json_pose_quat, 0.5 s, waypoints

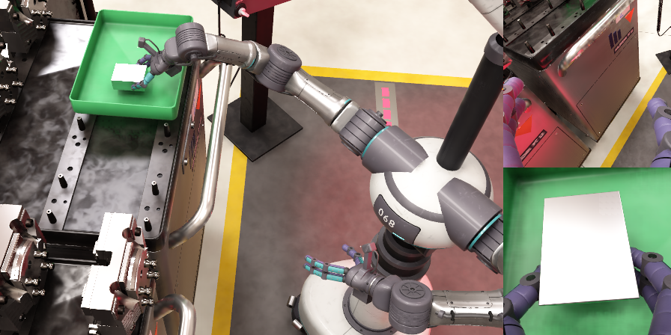R 330 -591 975, 52 -53 -68, -71 -70 0, 45, tips 0 -28 95, 8 28 97, -8 29 97. L 339 7 1021, 2 -93 -37, -92 12 -37, 82, tips 0 47 96, 8 -46 97, -8 -47 97. Camera 768 267 1940, -40 -43 -81, -76 65 3
{"right": {"position": [0.330, -0.591, 0.975], "rotation": [0.156, 0.844, -0.354, 0.371], "gripper": 0.045, "thumb": [0.000, -0.028, 0.095], "index": [0.008, 0.028, 0.097], "middle": [-0.008, 0.029, 0.097]}, "left": {"position": [0.339, 0.007, 1.021], "rotation": [0.301, 0.465, -0.686, 0.471], "gripper": 0.082, "thumb": [0.000, 0.047, 0.096], "index": [0.008, -0.046, 0.097], "middle": [-0.008, -0.047, 0.097]}}

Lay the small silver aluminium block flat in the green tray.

{"right": {"position": [0.332, -0.592, 0.955], "rotation": [0.154, 0.845, -0.356, 0.368], "gripper": 0.031, "thumb": [0.000, 0.006, 0.082], "index": [0.008, -0.002, 0.087], "middle": [-0.008, -0.002, 0.087]}, "left": {"position": [0.339, 0.008, 1.021], "rotation": [0.301, 0.464, -0.686, 0.472], "middle": [-0.008, -0.046, 0.097]}}
